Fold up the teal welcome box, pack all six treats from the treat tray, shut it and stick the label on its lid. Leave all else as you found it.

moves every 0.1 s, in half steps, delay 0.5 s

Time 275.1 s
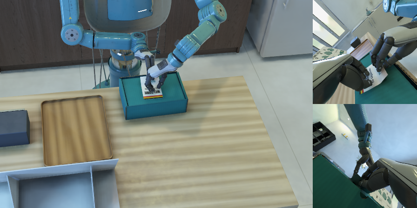C547 R512835596517550415510413451000t516542624i520553625m505553625e429822648 L516835583495600499594505534012t515467624i521440625m504440625e574796652

L503480497
R500500500 L504476489
L508484473
L506496460
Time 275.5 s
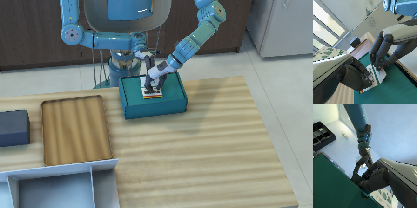C547 R512835596517550415511414451000t516542624i520553625m505553625e429822648 L516835583495600499594505534012t515467624i521440625m504440625e574797652

Rt500510497m500497499 L505512467
L503522481
L501524493
L500522500
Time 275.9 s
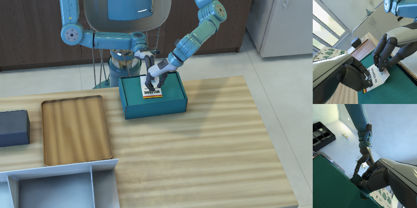C547 R512835596517550415510413451000t516542624i520553625m505553625e429822648 L517832580495600498594505534012t515467624i521440625m504440625e573794650

hold
hold
hold
R503492497504500500500t500505498i500496498m500498499
